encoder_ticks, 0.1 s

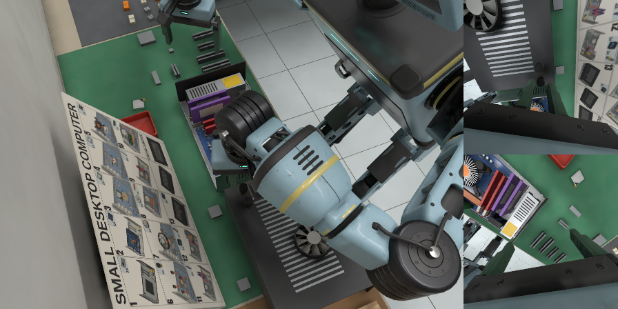R joints 150 64 -101 127 108 -94 18, 401 -278 957, 0 0 -100, 70 -71 0, 110. L joints 125 27 -80 104 95 -100 -42, 481 90 932, 0 0 -100, 87 -49 0, 26. Torso joints 329. Base. Camera 668 400 1641, -24 -45 -86, -87 50 -2
3752,2772,897,3491,3274,984,2252,110,3471,2359,1141,3232,3129,905,1572,26,329,0,0,2048

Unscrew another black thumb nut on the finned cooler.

3752,2773,897,3491,3274,984,2251,110,3464,2288,1151,3204,3121,899,1330,26,329,0,0,2048
